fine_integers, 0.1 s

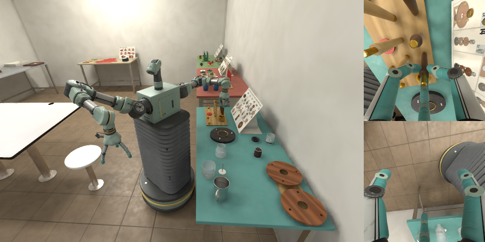R 172 -470 219, 0 0 -100, 0 100 0, 142, tips 0 -82 147, 71 41 147, -71 41 147. L 211 613 128, 0 0 -100, 53 84 0, 13, tips 0 14 145, 13 -8 145, -13 -7 145. Base. Camera 981 -751 867, -61 62 -50, 73 68 -4
17225,-47004,21946,-5,-31403,41,14210,0,-8182,14668,7071,4081,14674,-7074,4082,14672,21099,61307,12770,-8739,-30144,16,1331,0,1389,14510,1288,-811,14487,-1293,-733,14471,0,0,0

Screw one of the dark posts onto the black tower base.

17197,-47009,21946,-5,-31404,12,14210,0,-8180,14669,7068,4079,14675,-7068,4079,14675,21109,61299,14532,-8618,-30220,-87,0,0,-654,13360,-1346,723,12601,1252,786,12638,-2,-1,-1
